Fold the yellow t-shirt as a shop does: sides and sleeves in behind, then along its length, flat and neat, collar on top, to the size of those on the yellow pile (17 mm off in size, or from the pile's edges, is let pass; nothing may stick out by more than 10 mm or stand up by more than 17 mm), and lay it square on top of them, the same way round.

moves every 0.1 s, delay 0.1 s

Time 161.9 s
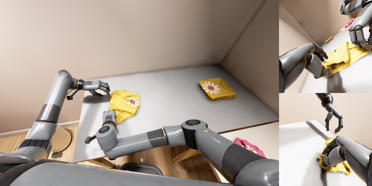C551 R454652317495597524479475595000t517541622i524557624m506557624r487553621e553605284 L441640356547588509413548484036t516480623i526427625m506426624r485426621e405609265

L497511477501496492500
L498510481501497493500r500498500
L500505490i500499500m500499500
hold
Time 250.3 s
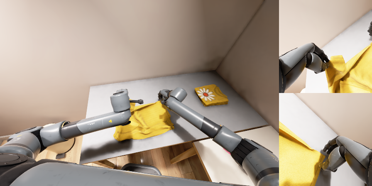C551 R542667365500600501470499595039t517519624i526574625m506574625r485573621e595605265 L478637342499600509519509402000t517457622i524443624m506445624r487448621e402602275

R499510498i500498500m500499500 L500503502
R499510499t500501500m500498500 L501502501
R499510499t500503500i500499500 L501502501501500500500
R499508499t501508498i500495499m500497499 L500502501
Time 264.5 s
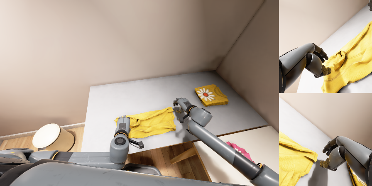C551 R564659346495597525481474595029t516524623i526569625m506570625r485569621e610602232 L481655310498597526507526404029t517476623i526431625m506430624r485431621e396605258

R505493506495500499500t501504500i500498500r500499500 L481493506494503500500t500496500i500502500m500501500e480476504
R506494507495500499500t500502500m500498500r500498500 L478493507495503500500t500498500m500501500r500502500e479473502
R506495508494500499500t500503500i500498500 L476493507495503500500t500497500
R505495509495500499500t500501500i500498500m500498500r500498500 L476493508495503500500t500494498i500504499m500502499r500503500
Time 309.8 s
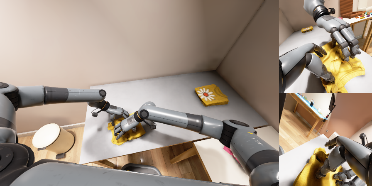C551 R478664302476596490412474461095t517491623i529602625m506603625r482603621e586599281 L467670320515591461402508481081t517501625i528406626m506402625r483407621e393565294

R493500496499499502500e496500502
R493501496 Lr500501500
R493501496500499500500
R493502496 Lr500502500
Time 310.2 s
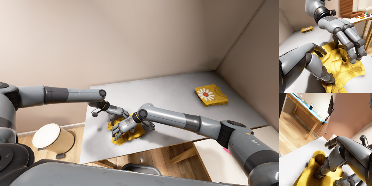C551 R475664300472595487414469460095t517491623i529602625m506603625r482603621e584600281 L467670320515591461402508481084t517504624i528404625m506402625r483407621e393565294

R493502496500499501500
Lr500501500
R499500499
hold
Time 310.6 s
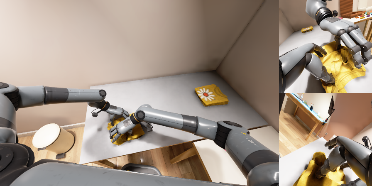C551 R472665299471595487414469459095t517491623i529602625m506603625r482603621e582601281 L467670320515591461402508481084t517504624i528404625m506402625r483408621e393565294

hold
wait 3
R499496499
R498493499
R497492498
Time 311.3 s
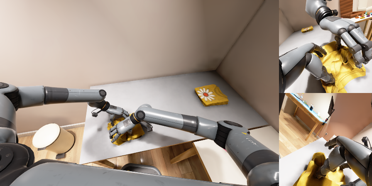C551 R472663299471595487414469459095t517491623i529602625m506603625r482603621e582601281 L467670320515591461402508481084t517504624i528404625m506402625r483408621e393565294

R496494498
R494496497
R493497496
R491497495
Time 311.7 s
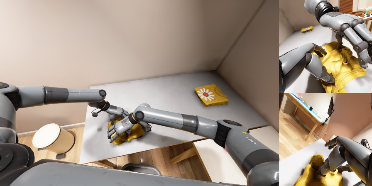C551 R470661298471595487414469459095t517491623i529602625m506603625r482603621e582601282 L467670320515591461402508481084t517504624i528404625m506402625r483408621e393565294

R489498494
R488499494
R489499494
R490499494
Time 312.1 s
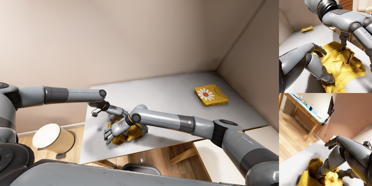C551 R466660295471595487414469459095t517491623i529602625m506603625r482603621e579601283 L467670320515591461402508481084t517504624i528404625m506402625r483408621e393565294

R490500495
R490501495
R490502495
R490502496
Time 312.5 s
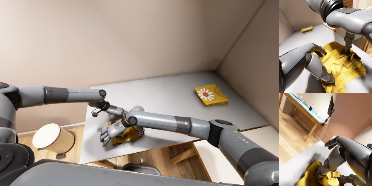C551 R461661293471595487414468459095t517491623i529602625m506603625r482603621e576602283 L467670320515591461402508481084t517504624i528404625m506402625r483408621e393565294

R490502496
R490502495
R491503496
R492503496
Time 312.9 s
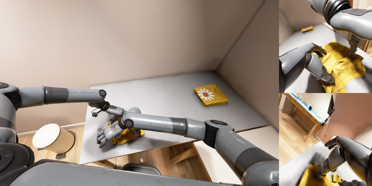C551 R457662291471595487414469459095t517491623i529602625m506603625r482603621e573603283 L467670320515591461402508481084t517504624i528404625m506402625r483408621e393565294

R492503496
R492504496
R492504496
R495502498
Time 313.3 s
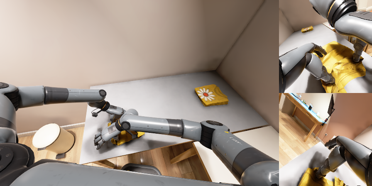C551 R453663289471595487414468459095t517491623i529602625m506603625r482603621e569605283 L467670320515591461402508481084t517504624i528404625m506402625r483408621e393565294

hold
hold
hold
R500492499500501499500
R500485500t500501500
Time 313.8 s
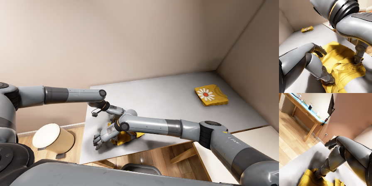C551 R452663289472595487414469459095t517491623i529602625m506602625r482603621e568605283 L467670320515591461402508481084t517504624i528404625m506402625r483408621e393565294

R501483500501501499500
R501484501501501498500i500499500m500499500r500499500
R500485501501502498500
R501486501500503498500i500499500e504493505 L499499500
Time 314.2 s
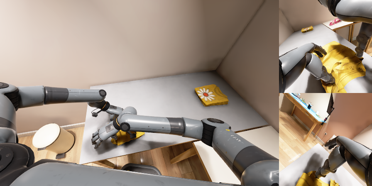C551 R453656289474596488413471460094t517492623i529601625m506602625r482602621e570603285 L467670320515591461402508481084t517504624i528404625m506402625r483408621e393565294

R505487501500504498500 L499496500
R509488503501505497500t500501501m500499500r500499500 L498493501501500501500
R516489504501507497500 L498488501502499501500
R523489505501509497500i500499500m500499500r500499500 L497484501502498502500
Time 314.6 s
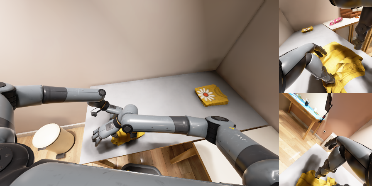C551 R456651290476597491409475466093t517492623i529601625m506601625r483601621e573600286 L466668321514591462402507481084t517504624i528404625m506402625r483408621e393563294

R527490506501511496500r500499500 L496482501502499502500t500503500i500496500m500497500r499492500
R530491508501512496500t500501500i500499500m500499500r500499500 L497481501502499502500
R532492509500513496500t500502501i500498501r500499500 L496483501502498503500i500496500r499492500
R531493509500514496500t500506502i500496501m500497500r500499500 L495486501502498503500
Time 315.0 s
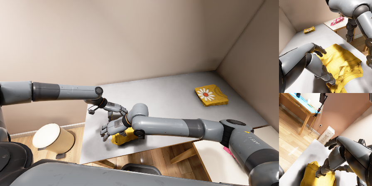C551 R468647294481598496404480482090t517493624i528600625m506600625r483600621e585599282 L465660322512593466402505478090t517507624i528400625m506400625r483401621e390557292

R529495508501514496500t500501500i500499500m500500499 L495489501503498503500
R526497508501513497500t500505501i500499500m500499500r500499500 L495491500503499503500
R523499508501512497500t500497499i500503499 L494492499503499504500
R521500509501512497500t500502500i500499500m500497500r500499500 L493493500503498504500
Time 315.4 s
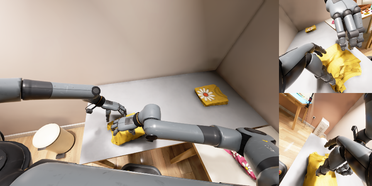C551 R480645298485599500401485502085t517497625i528598625m506599624r483599621e595599274 L462656322509595470403501476091t517507624i529399625m506399625r483399621e387551289

R519500508500513498500t500498499i500500499m500499500 L493493500503498504500
R518501508500513498500t500502500i500499500m500499500r500499500 L492493499503498505500
R518501509500513497500t500498499 L492493499504498505500e498484495
R518501510500513497500r500499500 L492494499504498505500
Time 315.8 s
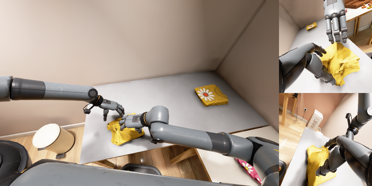C551 R488645302489599503403488521084t517497624i528598625m506598625r483599621e601600266 L459653322503597474404496473091t517507624i529399625m506399625r483399621e386545287

R517501511500514498500 L491495499504498506500
R516501510499514498500t499500500r500499500 L490495499505497506500
R515501510499514498500t500501500 L490495499505497506500
R515502511500515499500i500499500r500499500 L490496498505497506500
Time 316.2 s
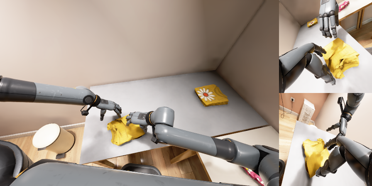C551 R496645306492600503409492541085t517496623i528597625m506598625r483598621e603601260 L455650322496598481406490469091t517507624i529399625m506399625r483399621e385540284

R515503512500515499500 L489497497505498507500
R514503512499515498500m500499500 L489498498505498507500
R513503512499516498500 L489499498506497507500
R511504511499515499500 L489499498506497506500
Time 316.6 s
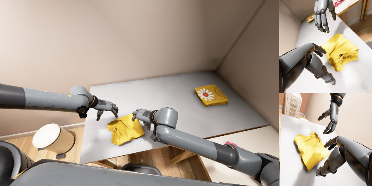C551 R502646312495600504421494560084t517497623i528596625m506597625r483597621e603604254 L450649321486598488408483464091t517507624i529399625m506399625r483399621e382537279

R506503507500509500500 L493499498503498504500
R502501502
L500500501
hold
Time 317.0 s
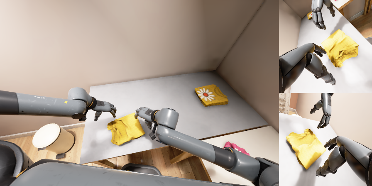C551 R505647314496600504428494569083t517497623i528596625m506597625r483597621e602606251 L447649321482598491410480461091t517507624i529399625m506399625r483399621e381538275

hold
R505500501501503501500i500501500m500501500 L510501496501500498500t500499500r500501500
R510500503502507502500t500499500r500501500 L521501492502499497500t500496501i500503501m500501500r500503500
R513500504503509503500 L525502490502499496500t500498500i500502500r500501500
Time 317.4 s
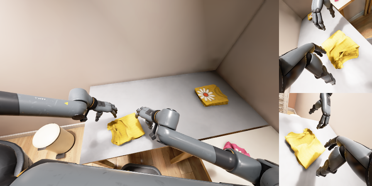C551 R506647315495600505430493571084t517497623i528597625m506597625r483597621e603606250 L450649320484598492410482461090t517506624i529399625m506399625r483400621e381538276

R513500504503509504500t500498500i500501500m500501500 L523503491502499496500t500498501m500500499r500503500
R512500504503508504500m500501500r500501500 L522505492502499496500t500494501i500503500m500501500
R511500504503508503500i500501500m500502500r500501500 L520505492502499496500t500499500i500502500m500503500
R512500504503508503500r500501500 L519506493502499497500t500499500m500501500r500501500
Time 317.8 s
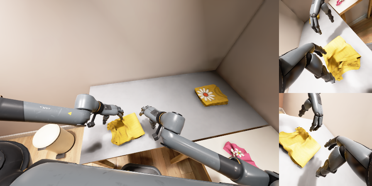C551 R511647317490599510440486579087t517495623i528598625m506598625r483598621e604607242 L461650316489599495410488459084t517502625i528403625m506400624r483403621e381544277

R512500504503509504500t500499500i500501500r500502500 L518507494501499497500t500503499m500502500r500502500
R513501504503509504500 L516508494501499497500
R513501504503508503500t500499500i500501500m500501500 L514508494502499497500t500497500i500502500m500502500
R512500504503508503500 L513509494502499497500t500498500m500502500e502515503
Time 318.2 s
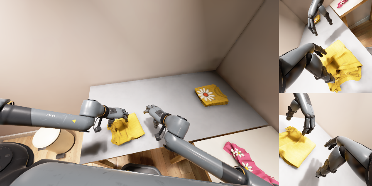C551 R516647319486598515452480585089t517494623i528599625m506599625r483600621e604608234 L468653314493600497410493457084t517503624i528404625m506403625r483404621e381551279

R511500504503509503500t500499500i500501500m500502500r500501500 L512510495501500497500t500497500r500501500e504515505
R511500504503509503500 L511511496501500498500t500501499m500502500
R512501504503508503500t500499500i500501500r500502500 L511513495501499498500t500499500m500501500
R513501504503508504500t500499500r500501500 L510516496501499498500t500495501i500504500m500503500
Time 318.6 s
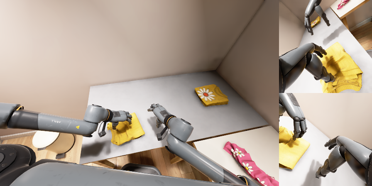C551 R521647321484596521464474590092t517493623i529601625m506601625r483601621e602609227 L474657311497600499410497457079t517501624i528406625m506405625r483405621e382557280

R512500503503508504500t500499500i500501500m500501500r500501500 L509518496501500498500t500498500i500500499m500501500
R511500504503509503500 L507517497501500498500t500495500i500502500m500502500
R512500504503509503500t500499500i500501500m500502500r500501500 L504515498t500503499i500498500m500499500
R512501504503508503500r500501500 L502513499
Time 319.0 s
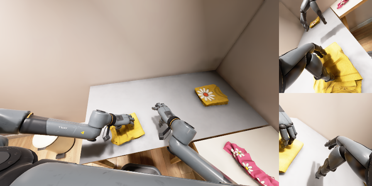C551 R526647323482595527478469592094t516491623i529602625m506602625r482602621e599611219 L477665310500600500410499456073t517497624i528407625m506407625r483405621e383567280

R512500504503508504500t500499500i500501500r500502500 L501511500m500499500
R512500504503509504500m500501500 L500510500
R511501504503509503500t500499500i500502500m500501500 L500509500
R511501504503508503500 L499507500
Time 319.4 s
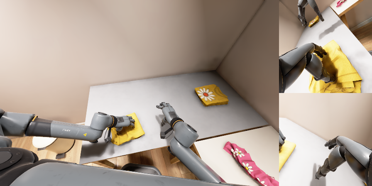C551 R532647325481592534491464593096t516490623i529603625m506604625r482604621e594613212 L478670310500600500410500456078t517500624i528406625m506406625r483405621e384571280

R511500503503508503500 L499506500
R507500502502505502500
hold
L500501500
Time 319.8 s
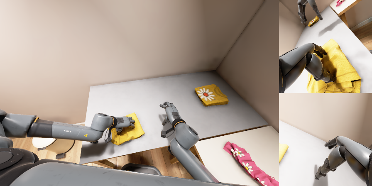C551 R535647326480590538501461592096t516490623i529602625m506604625r482604621e588614207 L478671310500600500410500456078t517500623i528406625m506406625r483405621e385573279

R500500500
hold
L500501500
L500502500
L500502500500499500500
L500501500500498500500
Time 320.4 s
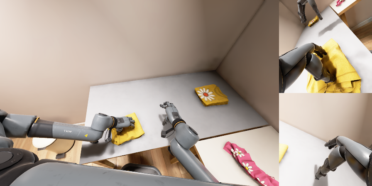C551 R535647326481590538501461592096t516490623i529602625m506604625r482604621e588614207 L478672310500600500410500456078t517501623i528406625m506406625r483405621e385573279

L500501500500496500500m500501500
L500500500500494500500r500501500
L500501500500493500500
L500501500500492501500
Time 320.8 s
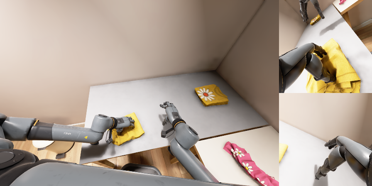C551 R535647326481590538501461592096t516490623i529602625m506604625r482604621e588614207 L478672310500600500413500450078t517501623i528406625m506406624r483406621e384575277

L500501500500491501500
L500501500500491500500i500500499
L500501500500491500500
L500501500500491500500
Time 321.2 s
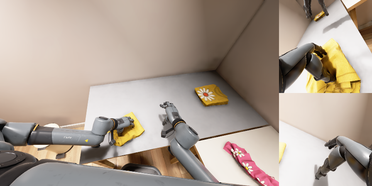C551 R535647326481590538501461592096t516490623i529602625m506604625r482604621e588614207 L478672310500600500420500439078t517501623i528406624m506406624r483406621e384578274

L500501499500490500500
L500501499500490500500
L500500500500489501500m500499500
L500501500500488501500i500500501
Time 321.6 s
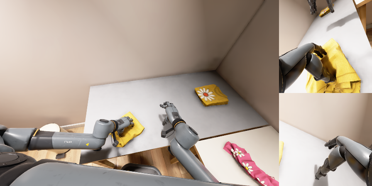C551 R535647326481590538501461592096t516490623i529602625m506604625r482604621e588614207 L478672310500600500430500429078t517501623i528406624m506406624r483406621e384582270

L501501500500487500500
L500501499500487500500
L500501499500487500500
L500501499500487500500e505510496
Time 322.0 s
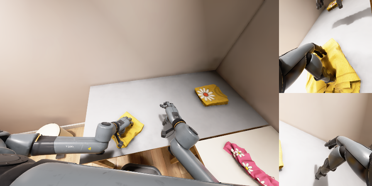C551 R535647326481590538501461592096t516490623i529602625m506604625r482604621e588614207 L478672310500600500444500417079t517501623i528406625m506405624r483406621e385587267

L501501500500486500500
L501501500500486501500m500501501
L500501500499487501500
L500501499499487500500
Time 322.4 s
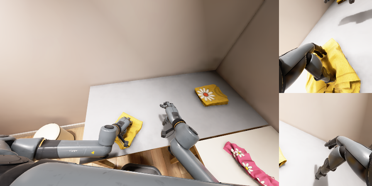C551 R535647326481590538501461592096t516490623i529602625m506604625r482604621e588614207 L478672309500600500462500408078t517501623i528406625m506406625r483406621e387591264

L501501499500487500500
L500502499500487501500t500500501
L500502499500487501500
L500501499500487500500m500500499
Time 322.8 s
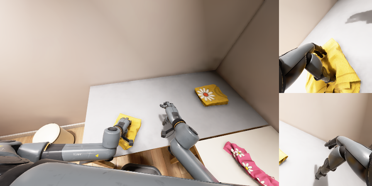C551 R535647326481590538501461592096t516490623i529602625m506604625r482604621e588614207 L479672309500600500480500402078t517501624i528406625m506406625r483406621e390596262

L500501500500488500500t500501500r500502500
L501502500499489500500t500496500i500503500m500501499r500505500e509510499
L501502499499490501500t500490500i500506500m500502500
L500501499500490501500t501488501i500507501m500503501
